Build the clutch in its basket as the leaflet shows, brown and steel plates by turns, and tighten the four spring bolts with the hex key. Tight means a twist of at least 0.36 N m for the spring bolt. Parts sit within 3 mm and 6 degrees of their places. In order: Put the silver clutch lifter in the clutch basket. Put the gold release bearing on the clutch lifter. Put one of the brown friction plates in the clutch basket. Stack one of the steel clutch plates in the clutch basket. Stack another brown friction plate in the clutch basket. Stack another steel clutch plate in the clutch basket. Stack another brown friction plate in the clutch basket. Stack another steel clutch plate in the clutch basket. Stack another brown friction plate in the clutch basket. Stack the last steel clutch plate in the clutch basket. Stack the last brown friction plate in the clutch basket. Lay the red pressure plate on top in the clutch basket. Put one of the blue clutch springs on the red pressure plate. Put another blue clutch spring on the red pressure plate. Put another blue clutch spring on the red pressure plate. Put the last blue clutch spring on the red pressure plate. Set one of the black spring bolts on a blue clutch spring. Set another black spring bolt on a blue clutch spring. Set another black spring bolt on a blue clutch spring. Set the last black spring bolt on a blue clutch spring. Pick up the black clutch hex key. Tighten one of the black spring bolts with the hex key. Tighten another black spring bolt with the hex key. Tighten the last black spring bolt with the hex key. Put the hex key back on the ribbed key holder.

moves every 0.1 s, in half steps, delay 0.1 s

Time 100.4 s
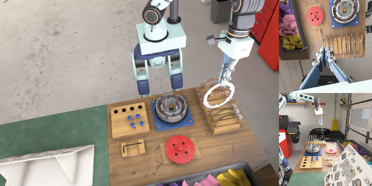C551 R552649378492596475472522593001e546566476

R421524476473472469500
R426526488475472471500
R430524496475474473500
R434526504477476475500
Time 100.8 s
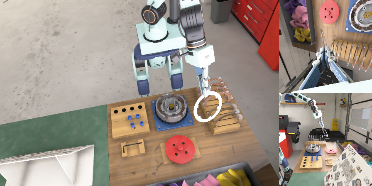C551 R535656371521588458461547579001e523555477

R438526511479476477500
R438528515479476477500
R433536524475474473500e475516441
R429540534473470471500
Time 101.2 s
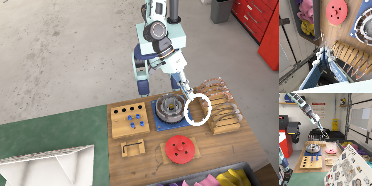C551 R522663372544574450459567562001e509554473

R429542540471470471500
R429546550471470471500
R430550562471470469500
R432552572473470469500
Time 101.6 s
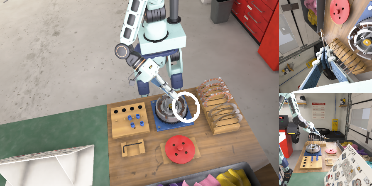C551 R507673380569550448465586537001e501563451

R436554578475470471500
R446560577477474475500e375608439
R465572555484482482500e381594467
R483574526492490492500e416574484
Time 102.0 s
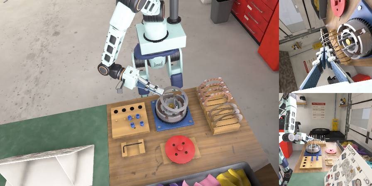C551 R495685395587523457480597512001e476586431

R496566510
R500548502
R500530500
R500520500500500500500
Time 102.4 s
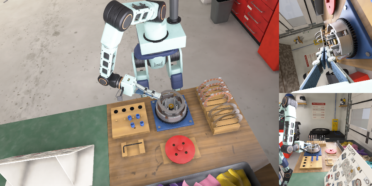C551 R493699398590518461484598508001e464599428

R500510500
hold
hold
hold
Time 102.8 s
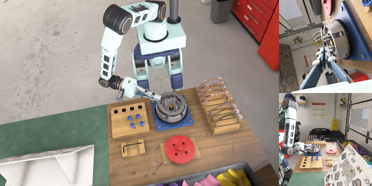C551 R493702398590518461483598508001e463602427

R500504498
R500510498
R500512500
R500512500
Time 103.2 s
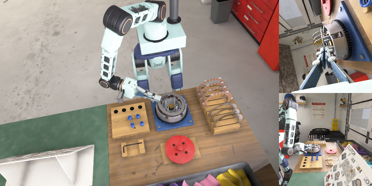C551 R493703398590518461483598508001e463603427

R500512500
R500510500
R500506500
R502502498
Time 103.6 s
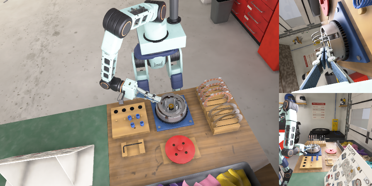C551 R493705398590518461484598508001e462605426

hold
hold
hold
R500500500500500500514
hold
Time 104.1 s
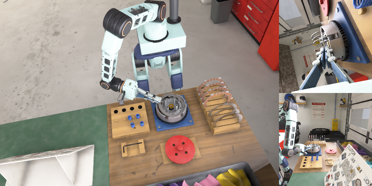C551 R493706397590518461483598508001e462605426

R496500502500500500505
R490502504
R484500506
R476494509
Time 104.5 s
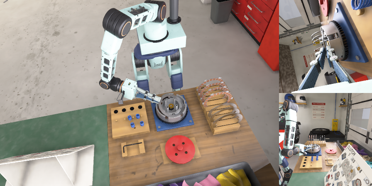C551 R492706398590518461483598508006e462605426

R476482511
R482468510e502478510
R498452494504502502500e524454511
R519438468510506506500
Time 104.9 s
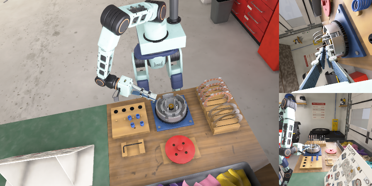C551 R487700400590519460483598508006e460603428

R539440441516512512508
R554456419522518519500
R564468408528522521500
R570474412531524523500
